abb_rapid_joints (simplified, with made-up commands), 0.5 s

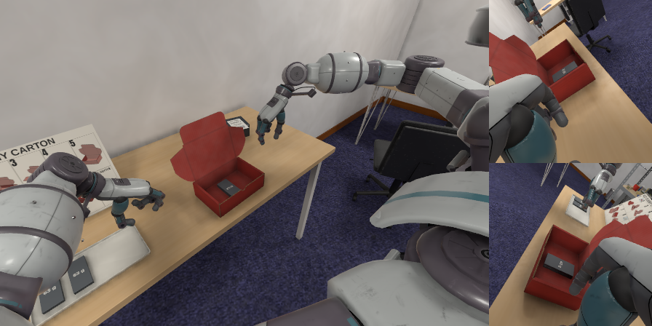R joints 118 50 -90 104 111 -59 -38, 689 -101 994, 0 0 -100, 7 100 0, 30, tips 22 23 153, 22 93 155, 9 54 93. L joints 105 71 -80 91 121 -72 -72, 676 424 932, 0 -1 -100, -10 99 -1, 34, tips 23 -21 139, 23 -96 141, 9 -55 93. Torso joints 422. Base. Camera 144 453 1480, 62 -48 -62, -62 -78 -1
T_ROB_R: MoveAbsJ [118.1,49.8,-90.2,103.6,111.5,-58.6,-38.3], v10, fine, tool0;
T_ROB_R: g_MoveTo 30.4;
T_ROB_R: Set_thumb [21.5,22.7,152.8];
T_ROB_R: Set_index [21.9,93.1,154.6];
T_ROB_R: Set_middle [8.8,54.0,92.7];
T_ROB_L: MoveAbsJ [104.6,71.5,-80.5,90.8,121.2,-72.0,-72.2], v10, fine, tool0;
T_ROB_L: g_MoveTo 34.2;
T_ROB_L: Set_thumb [22.9,-20.6,139.4];
T_ROB_L: Set_index [23.1,-95.7,141.0];
T_ROB_L: Set_middle [8.7,-54.5,92.7];
Set_torso [421.5];
Set_base [0.0,0.0,0.0];

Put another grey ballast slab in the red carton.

T_ROB_R: MoveAbsJ [118.0,49.7,-90.2,103.5,111.5,-58.6,-38.3], v10, fine, tool0;
T_ROB_R: Set_thumb [21.7,23.4,152.6];
T_ROB_R: Set_middle [8.8,54.4,92.1];
T_ROB_L: MoveAbsJ [102.8,72.2,-80.1,75.5,124.3,-80.2,-87.3], v300, fine, tool0;
T_ROB_L: Set_thumb [22.8,-20.4,139.6];
T_ROB_L: Set_index [22.7,-95.6,141.0];
T_ROB_L: Set_middle [8.8,-54.5,92.8];
